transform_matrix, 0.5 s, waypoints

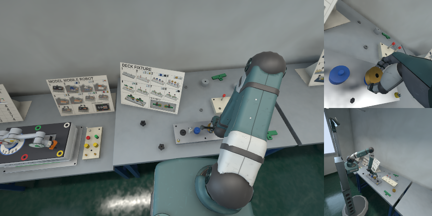R 426 -126 64, -1 1 -100, 93 -38 -1, 48, tips 15 15 124, 24 78 125, 6 79 125. Base. Head 2 58. Camera 9 175 947, 53 2 -85, 3 -100 0
matrix: 0.375 0.927 -0.005 0.426 0.927 -0.375 0.012 -0.126 0.009 -0.009 -1.000 0.064; gripper: 0.048; thumb: 0.015 0.015 0.124; index: 0.024 0.078 0.125; middle: 0.006 0.079 0.125
base: 0.000 0.000 0.000
head: 0.032 1.013

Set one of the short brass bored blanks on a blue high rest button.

matrix: 0.370 0.929 -0.001 0.424 0.929 -0.370 0.009 -0.126 0.008 -0.004 -1.000 0.064; gripper: 0.058; thumb: 0.015 0.009 0.124; index: 0.024 0.083 0.125; middle: 0.006 0.084 0.125
head: 0.032 1.011
